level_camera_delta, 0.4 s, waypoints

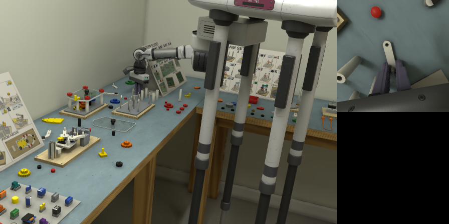R -108 648 2063, 0 100 -1, -71 1 71, 12. Base. Camera 661, 3 34 94, 100 -9 0

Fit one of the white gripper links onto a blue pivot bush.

R499482499500500500488 B500500500
